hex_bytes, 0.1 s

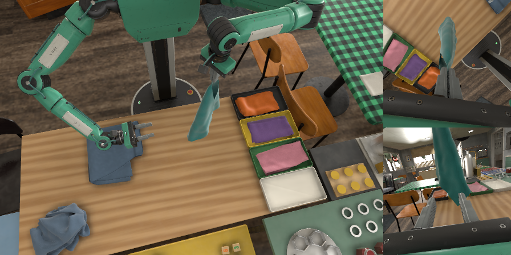R -151 1087 473, 97 -9 24, 24 0 -97, 42. L 105 767 539, -1 100 -1, -70 0 71, 2. Base. Camera 1293, 3 91 41, 100 -3 0

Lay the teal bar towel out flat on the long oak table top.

7FD8078008008008009D68057FD802800800800F907608F3805
